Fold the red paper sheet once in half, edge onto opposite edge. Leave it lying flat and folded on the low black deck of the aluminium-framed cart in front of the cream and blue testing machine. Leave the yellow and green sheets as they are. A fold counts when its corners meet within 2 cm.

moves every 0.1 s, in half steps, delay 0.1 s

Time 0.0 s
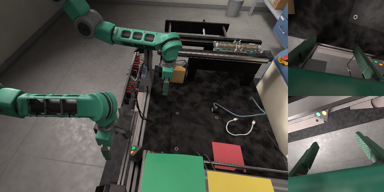C548 R471672338500600500485500401104e377607347 L532670419500600500485500401104e443600449

hold
R494492500500492500500 L489498506
R481482500500480500500 L471496513
R468470499500462500500 L450496522
R455464499500446500500 L436498529
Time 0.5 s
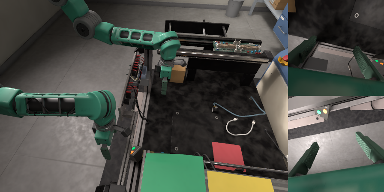C548 R469669338500600500493500400104e376607347 L529669420500600500485500401104e441601450

R454458497500424500500 L431496533
R456454496500402500500 L427498532
R453456498501386502500 L415504537
R444456505499376503500 L399508544
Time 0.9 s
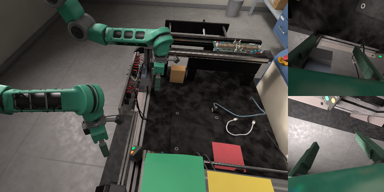C548 R463659335501600500553499415104e366603349 L521666424497600502488501401104e431606454

R482512510501514502500 L482506510499500498500 B500500500
L486504507499502496500
hold
hold
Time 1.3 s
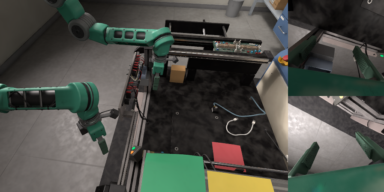C548 R461661337501600500550500414104e366603349 L519666425493600504491503400104e434605453

hold
hold
L494506502
hold
L498506501
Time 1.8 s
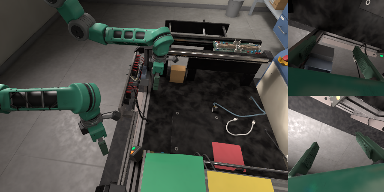C548 R461661337501600500548500412104e367604348 L520666425495600503490503401104e433605453

hold
L500506500
L503504501
L503504501
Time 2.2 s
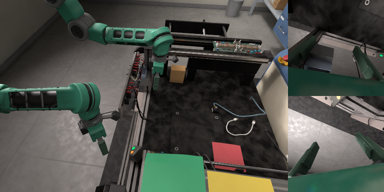C548 R461661337501600500548500412104e367604348 L520666424495600502489502401104e433605453

R498498501500498500500 L504502499
R492490501500490500500 L518494491
R481480500500478500500 L538482480499502496500
R470470498500460500500 L554446466499502496500
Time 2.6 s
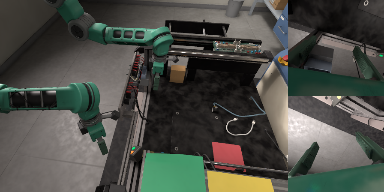C548 R460660337501600500552500414104e365603349 L521666424496600502488502401104e436604452

R465464498500442500500 L554412455499502496500
R464458496500420500500 L536384458499502496500
R464456496501404502500 L511378464
R468454494500390500500 L485374476
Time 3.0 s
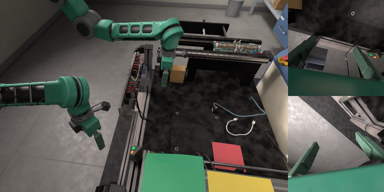C548 R454653336501600500582499443104e359600350 L530649416499600501487501401104e444599448

R471454496500386500500 L470378481500502500500
R479462495500406500500 L465406491
R488472496498432501500 L467438497
R494480496498450501500 L469462503500500500500
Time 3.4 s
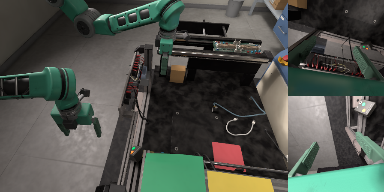C548 R448645335500600501600500507104e356596352 L525628413500600501486501401104e443597446

R497482497500456500500 L470466504
R494484496501458502500 L470468504
R494480496500454500500 L464466506
R497472492500438500500 L445464513
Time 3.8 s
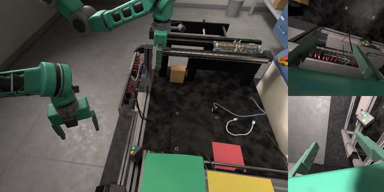C548 R447641334500600501593500536104e356594352 L519621413500600501486501401104e438593448

R499464492500420500500 L427460522498502501500
R503460490500406500500 L409466530
R511458488500396500500 L401474539
R518456485500390500500 L393488546500500500500
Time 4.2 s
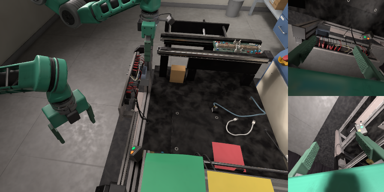C548 R447635333500600501569500572104e357592352 L507615417500600500486500401104e428588452

R524458483498388501500e534486494 L392498553499500498500
R531460485499386498500e538494493 L391504558e385502552
R537464485499386498500e543498491 L394510565500502500500e382502550
R541466483500382500500e528500494 L391514571e378500550
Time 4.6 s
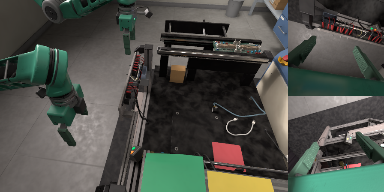C548 R452627330500600500503500600104e363589352 L487614427502600500485500401104e406587462

R543468483500382500500 L391520577500502500500e374508545
R543472485500388500500 L396520577
R538476487500406500500 L415516571
R529484492499426498500 L433512558500500500500
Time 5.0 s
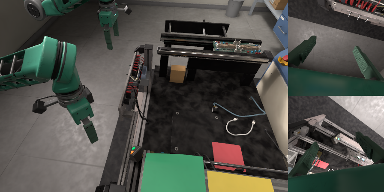C548 R461621327500600500427500568104e374585349 L465617442502600499484499401104e377588471

R515492495500458500500 L463506532
L484504514
hold
hold
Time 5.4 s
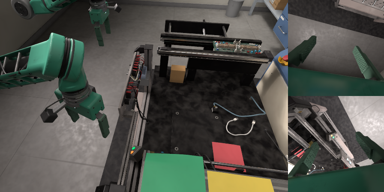C548 R463619326499600500412499547104e376583349 L458618448503600499484499401104e371587472

hold
B500500502
B502499508
B504497517
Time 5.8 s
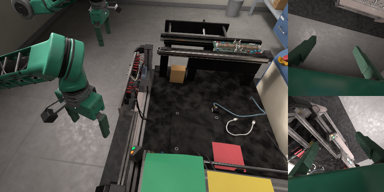C548 R463619326500600500412500548104e376583349 L458618448502600499484499401104e371587472

B506496527
B508495535
B510494543
B511493551
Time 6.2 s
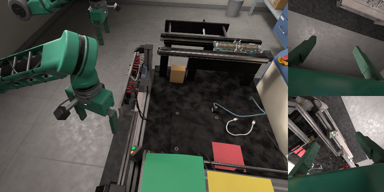C548 R472619330500600500408500540104e385583345 L457618451502600499493499400104e367587466

B513492558
B515491565
B516490570
B517490576
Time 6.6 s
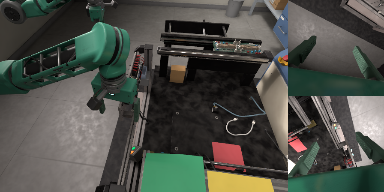C548 R486619338499600500404499526104e396583340 L453618456503600500507499400104e363587459

B518489579
B519489583
B519489585
L500500500 B520489586
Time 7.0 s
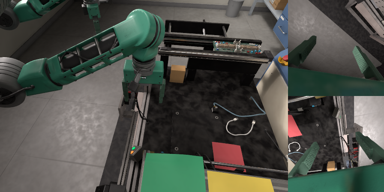C548 R508619358499600500400499501104e423583337 L446618463503600500532499405104e358587441

B520488588
B520488586
B519489585
B519489583
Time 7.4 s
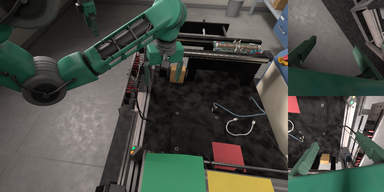C548 R524619381499600500403499476104e447583340 L438618468503600501555499416104e358587425

B518489580
B518490576
B516491570
B515491565
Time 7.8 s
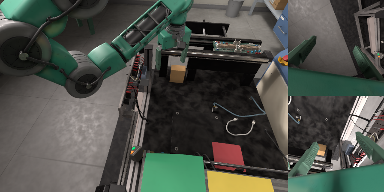C548 R532619402500600500409499457104e462583346 L431618470502600501570499429104e360587414

B513491560
B512492552
B510494543
B508495535
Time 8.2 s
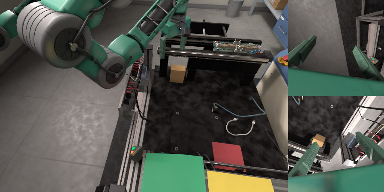C548 R536619424500600500419499441104e478583355 L423618471502600502582499443104e365587402

B506497527
B504498518
B502499510
hold
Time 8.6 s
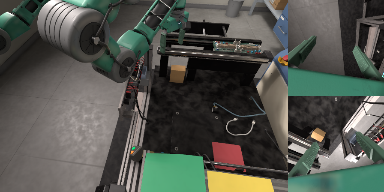C548 R536619431500600500423500436104e482583359 L420618472502600502586499449104e366587399

hold
hold
hold
R514506474500506500500
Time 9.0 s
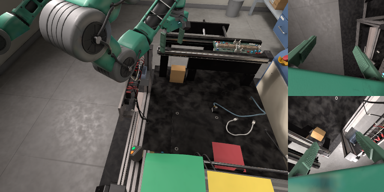C548 R536619432500600500424500436104e482583359 L420618472502600502586499449104e366587399

R529514443500514500500e476514487 Le500498500
R544522414500518500500e464518483 Le500496500
R549526404500518500500
R555528398500518500500
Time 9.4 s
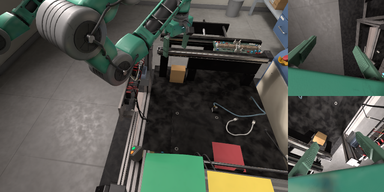C548 R541622421500600500418500442104e477586356 L420618472502600502586499449104e366587399

R556530395500520500500
R557534397498520501500
R556536400497518499500
R557538399497518499500
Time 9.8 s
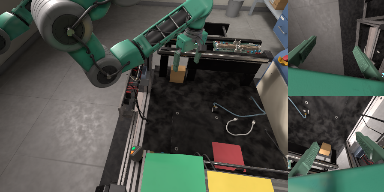C548 R552628402499600501412499453104e471587359 L420618472502600502586499449104e366587399

R557540399499518498500
R558542401499518498500
R557544403499518498500
R558546405497518499500
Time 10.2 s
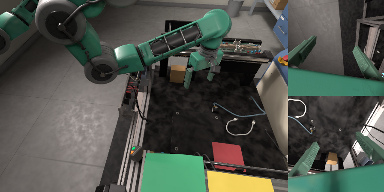C548 R561635385499600501407500462104e471588364 L420618472502600502586499449104e366587399

R559550405497518499500
R558554407498518501500
R559558409499520498500
R558562412499520498500
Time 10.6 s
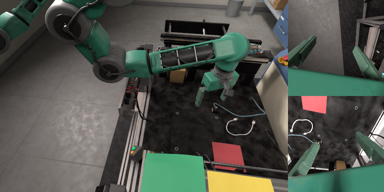C548 R572644367499600500404499474104e479592368 L420618472502600502586499449104e366587399

R556566414499518498500
R553570417497518499500
R555576421499518498500
R552582426499518498500
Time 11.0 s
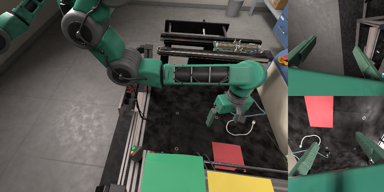C548 R582656350499600501401499486104e490596368 L420618472502600502586499449104e366587399

R549586429499518498500
R544592433497518499500
R538596440497518499500
R531604449499518498500
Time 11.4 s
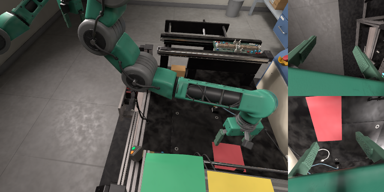C548 R592675335499600500400499499104e505599363 L420618472502600502586499449104e366587399

R524606455499520498500
R516592467499520498500
R508568480499518498500
R504538492
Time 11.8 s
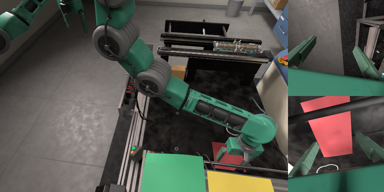C548 R596693327499600501401499512104e513600359 L420618472502600502586499449104e366587399

R502516499499504498500
hold
hold
hold
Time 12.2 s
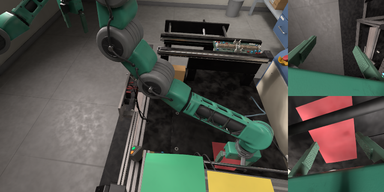C548 R596697326500600501401500515104e514600359 L420618472502600502586499449104e366587399

R502502499
R502506499
R504510499
R504510499
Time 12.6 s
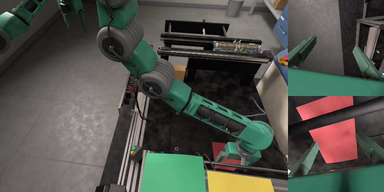C548 R596697326500600500401500515104e514600359 L420618472502600502586499449104e366587399

R504510499
R502510499500498500500
R504510499
R504510499
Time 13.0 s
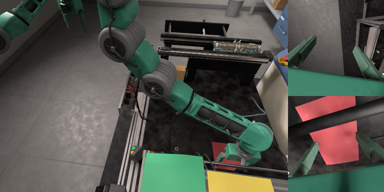C548 R597700326500600500401500514104e516600358 L420618472502600502586499449104e366587399

R504510499
R504510499
R504508499
R504508499
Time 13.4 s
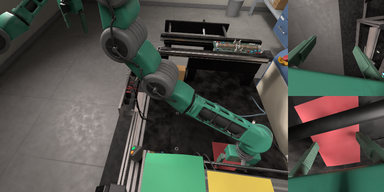C548 R598701326500600500401500514104e517600357 L420618472502600502586499449104e366587399

R499508498
R497508499
R500508500
R500508500
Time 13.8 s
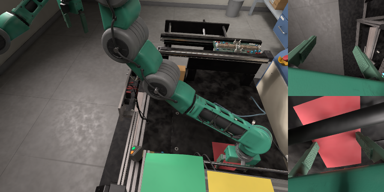C548 R598703326500600500401500514104e518600357 L420618472502600502586499449104e366587399

R502508499500498500500
R500508500
R498500501500500500500
hold
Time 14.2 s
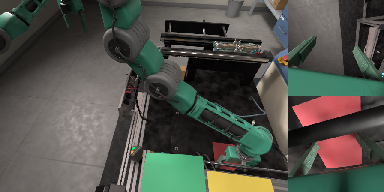C548 R598703325500600500401500514104e519600357 L420618471502600502586499449104e366587399

hold
hold
hold
hold
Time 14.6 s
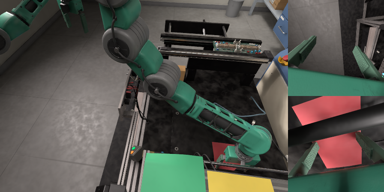C548 R598703326500600500401500514104e518600357 L420618472502600502586499449104e366587399

R500504500
R500506500500500500490
R498506501500500500490
R497506503500500500490
R498506505500500500490
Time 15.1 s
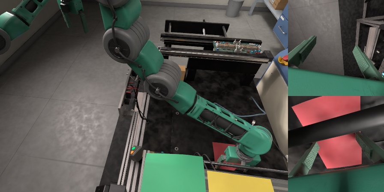C548 R598703325500600500401500514100e519600357 L420618472502600502586499449104e366587399

R499504504500500500490
R499502504500500500490
R499502503500500500490
R501500502500500500490
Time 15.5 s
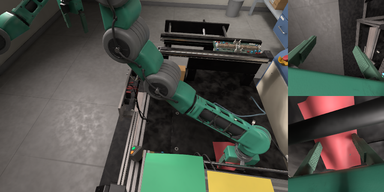C548 R598704326500600500401500514078e518600357 L420618472502600502586499449104e366587399

R501500502500500500490
R501500504500500500490
R499500504500500500490
R500500506500500500490
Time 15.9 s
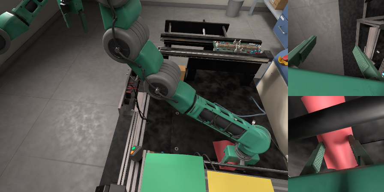C548 R598704327500600500401500514058e518600357 L420618472502600502586499449104e366587399

R501498508500500500490
R502498512500500500490
R503498516500500500490
R503498520500500500490
